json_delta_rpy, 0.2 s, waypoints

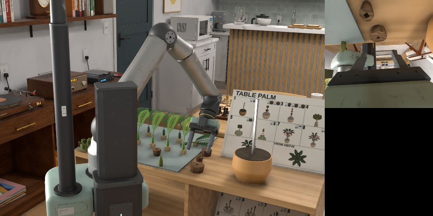R 96 -360 94, -49 44 -75, -66 -75 0, 69. Base. Camera -1272 202 686, 92 -28 -28, -28 -96 2

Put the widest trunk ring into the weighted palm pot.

{"arm": {"position": {"x": -6.9, "y": 3.1, "z": -22.4}, "rotation": {"roll": 1.6, "pitch": 1.9, "yaw": -2.5}}}
